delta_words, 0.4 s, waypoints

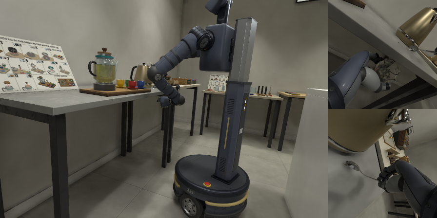R 6 58 1636, 33 91 25, -36 -12 92, 0, tips 13 42 124, 23 52 124, 5 54 125, -10 43 56, -22 42 51. L 21 210 1453, 0 26 96, 100 0 0, 56, tips 15 -11 125, 24 -82 125, 7 -83 126, -10 -43 56, -22 -41 51. Base. Camera 931, 1 19 98, 100 -7 0

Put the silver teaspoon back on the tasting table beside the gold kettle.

R right 4 down 5 near 27 tipnear 1 ccw 1 tipleft 3t502514495i498492497m500492496r500500500l500500500 L up 1 close 15t503476497i499512499m500514497r500501500l500500500 B500500500
